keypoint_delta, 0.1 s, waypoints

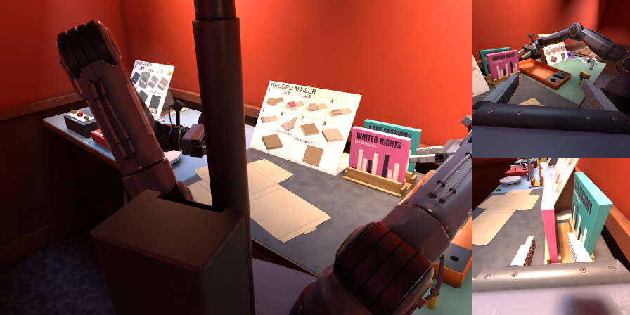R 517 477 934, -68 34 65, 69 0 72, 55. L -30 347 813, 98 7 -16, -16 -1 -99, 110. Base. Camera 623, -3 43 90, 100 6 0

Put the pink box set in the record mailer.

R500501500499499502500498501 L500500500499500499499500499 B500499500
